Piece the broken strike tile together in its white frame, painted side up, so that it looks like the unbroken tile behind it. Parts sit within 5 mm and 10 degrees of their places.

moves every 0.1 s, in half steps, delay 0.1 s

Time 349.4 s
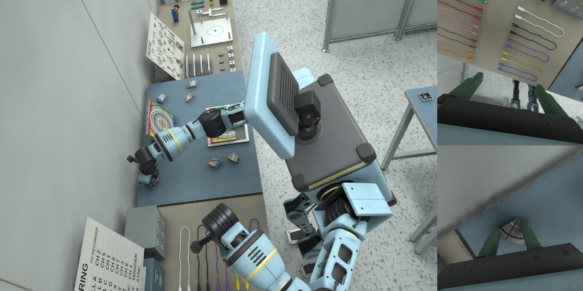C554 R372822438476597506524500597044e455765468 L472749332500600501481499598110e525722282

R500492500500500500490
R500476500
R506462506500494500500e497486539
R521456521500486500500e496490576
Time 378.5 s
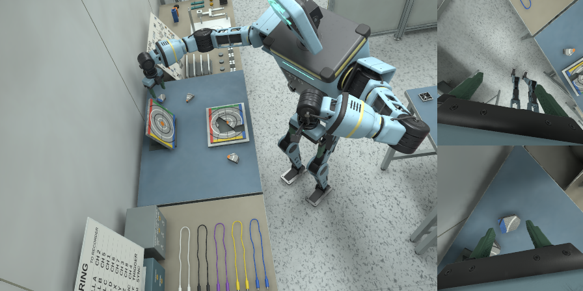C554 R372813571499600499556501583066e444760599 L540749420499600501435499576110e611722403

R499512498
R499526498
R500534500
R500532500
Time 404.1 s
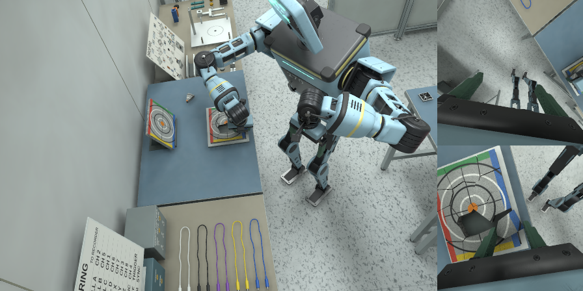C554 R481817498500594534600500500055e448755546 L540749420499600501435499576110e611722403

R498498501
hold
R501500502
hold
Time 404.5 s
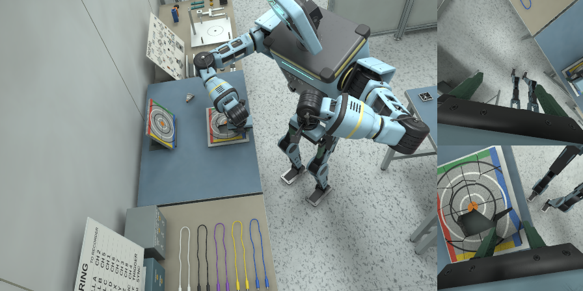C554 R481817497500594534600500500054e447755547 L540750420499600501435499576110e611722403

hold
R500500500500500500510
hold
hold
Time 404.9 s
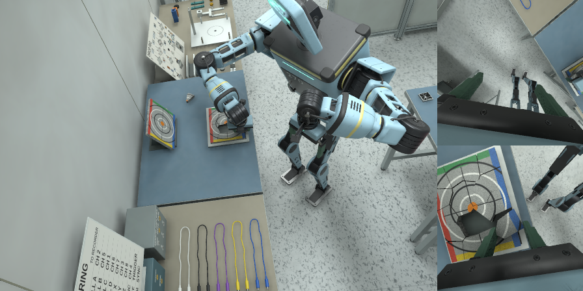C554 R481817497500594534600500500064e447755547 L540749420499600501435499576110e611722403

hold
hold
R498492501500502500500
R494480505500504500500
R480476517498514499500
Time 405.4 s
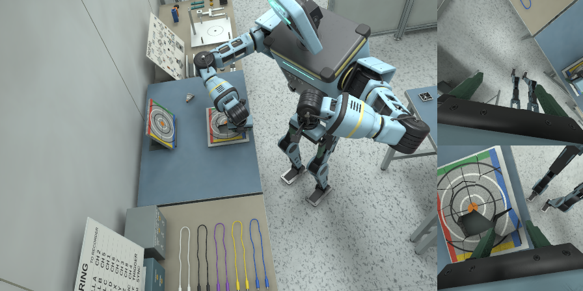C554 R480816498500594534600500499064e447754548 L540750420499600501435499576110e611722403

R459480531498530499500
R436486545498552499500
R420492557500574500500e477492602
R415498560499586502500e483492610
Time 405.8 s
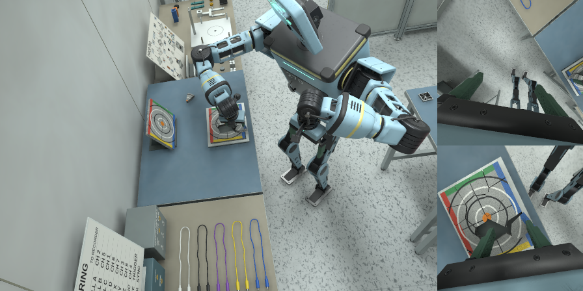C554 R470812505510594531595500469064e442752565 L540750420499600501435499576110e611722403

R418500556498590501500e491498606
R423500552498592501500e498500602
R427500547499594504500e505500594
R428500543499594504500e510498585
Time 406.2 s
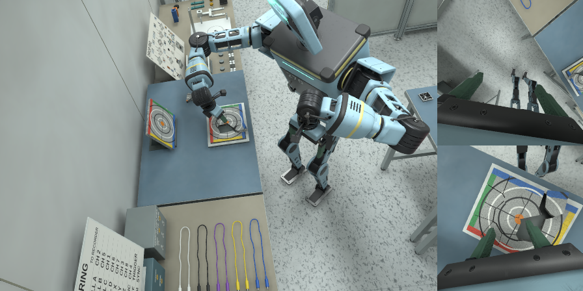C554 R452811518527595516553500415064e442752587 L540750420499600501435499576110e611722403

R428502543499592502500e513498579
R429500541499590502500e517498574
R429500541501592502500e520498571
R429502541501592502500e519496560
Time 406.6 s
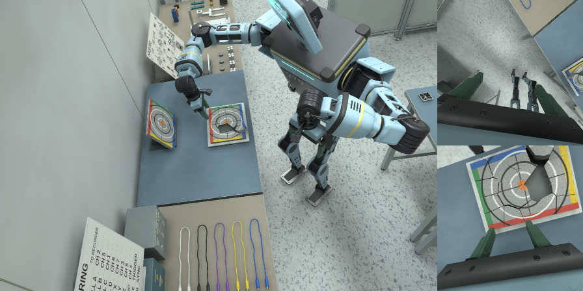C554 R438811526530595497493499400064e444751600 L540749420499600501435499576110e611722403

R427502540501592502500
R424500542503592503500
R420500542503592503500
R414500541503592503500
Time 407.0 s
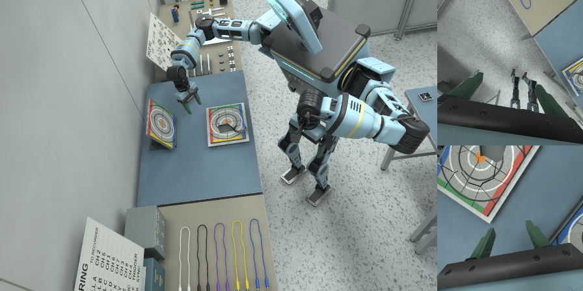C554 R420812536518596479423500436064e449751614 L540749420499600501435499576110e611722403

R409500539503594503500
R400500534502592501500e499494498
R389502527502590501500e490492478
R395504520502578501500
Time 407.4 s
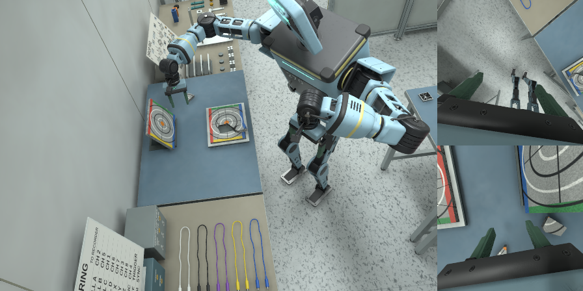C554 R398811544500597474400500502064e449750614 L540749420499600501435499576110e611722403

R412508515502560501500
R432508511502542501500
R452508506502526501500
R472506502502514501500
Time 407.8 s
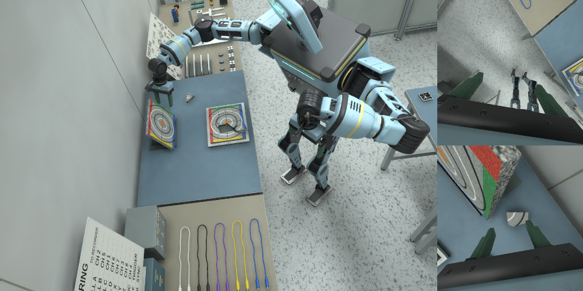C554 R380813548490597477409500542064e446751606 L540750420499600501435499576110e611722403

R489504501
hold
hold
hold
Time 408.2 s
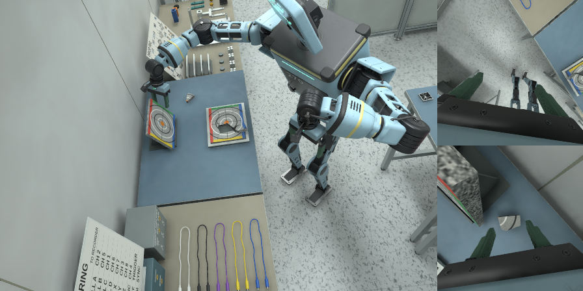C554 R378814548489597478411500546064e445751605 L540750420499600501435499576110e611722403

R500512500
R499524498
R499532498
R500534500
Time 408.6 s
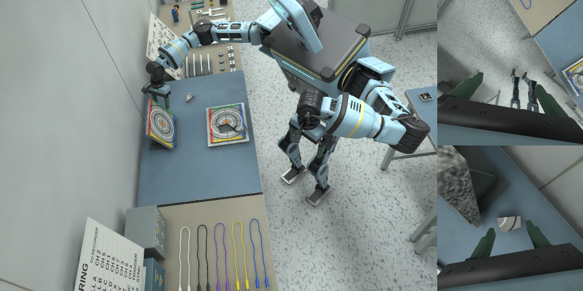C554 R378818548489597479411500546064e445753604 L540750420499600501435499576110e611722403

R500526500
R500516500
R501508498
hold
